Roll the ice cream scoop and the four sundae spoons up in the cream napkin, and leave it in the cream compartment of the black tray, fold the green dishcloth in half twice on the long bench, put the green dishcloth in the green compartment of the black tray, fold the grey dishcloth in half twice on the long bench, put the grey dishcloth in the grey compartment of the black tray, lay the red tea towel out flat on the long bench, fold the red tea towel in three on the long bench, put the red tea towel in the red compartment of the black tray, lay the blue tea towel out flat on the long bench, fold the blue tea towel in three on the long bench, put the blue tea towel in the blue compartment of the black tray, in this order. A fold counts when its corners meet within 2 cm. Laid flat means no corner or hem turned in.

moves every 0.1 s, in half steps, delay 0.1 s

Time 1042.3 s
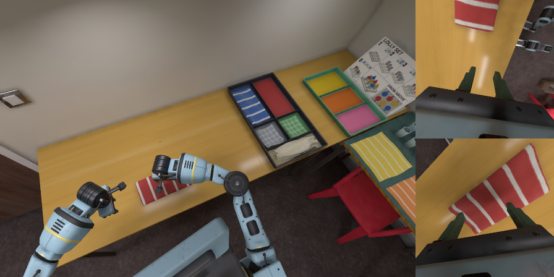C562 R461764328500600500400500493094e536709310 L409743293500600500540500409040e380695221

R473530504500466500500 L484500498
R474530505500466500500 L484500498
R480524503502474501500 L486500499
R487520501502482501500 L490500498
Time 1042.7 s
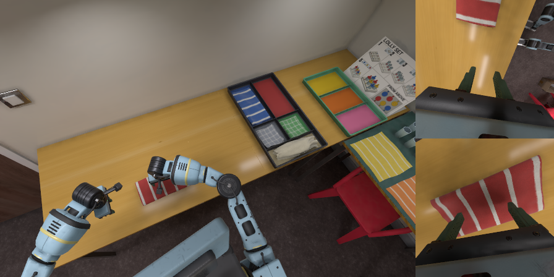C562 R455771329500600500405500467099e529714308 L405743292500600500540500409040e379695220

R493520502500490500500 L494500498
R497524503500496500504
R499524502
R500522500500500500497
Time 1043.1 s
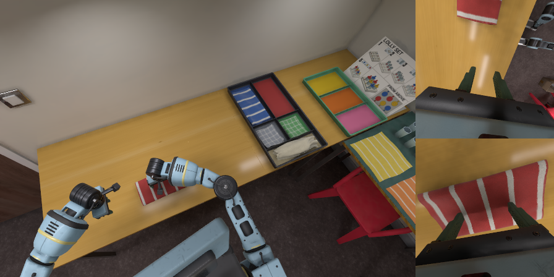C562 R453776329500600500409500459103e527717308 L404743292500600500540500409040e379695219

R500512500
R498504499
hold
R500500500
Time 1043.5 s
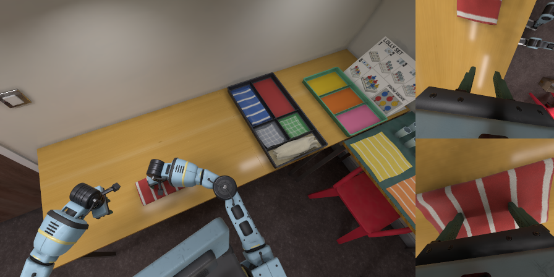C562 R453779329500600500409500459100e527719308 L404743292500600500540500409040e379695219

hold
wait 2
R500504500
hold
R500506500
